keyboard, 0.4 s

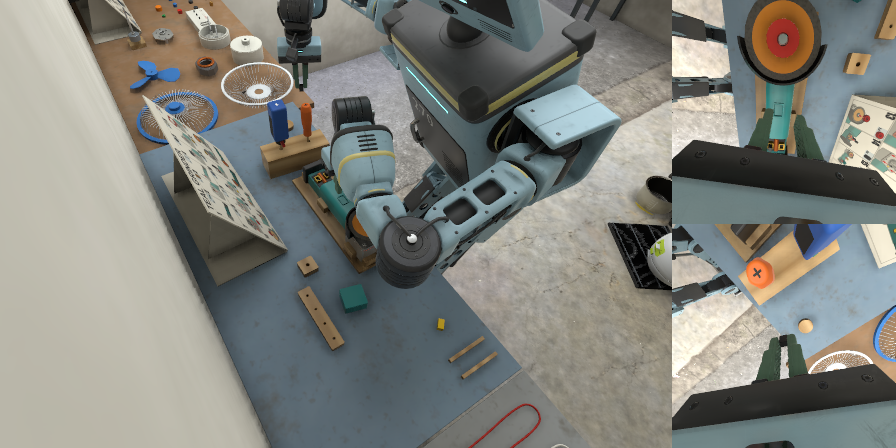R -80 655 967, 0 100 0, -100 0 -10, 11. L 44 708 634, 0 100 0, -92 0 -39, 30. Base. Camera 861, 2 81 59, 100 -3 0

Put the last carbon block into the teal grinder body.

R> d6 r45 s36 e13 x2 L> d32 f3 s81 e8
